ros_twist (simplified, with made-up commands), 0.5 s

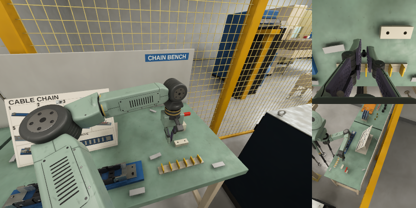R 571 -222 88, 1 -1 -100, -10 -99 0, 9. Base. Head -20 31. Camera 240 -31 502, 80 -29 -52, -34 -94 0

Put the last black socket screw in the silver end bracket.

twist: {linear: {x: -0.038, y: 0.248, z: -0.015}, angular: {x: 0.00, y: 0.00, z: 0.00}}
gripper: {position: 0.006}
cmd_vel: {linear: {x: 0.000, y: 0.000}, angular: {z: 0.000}}
head: {pan: 0.00, tilt: 0.00}
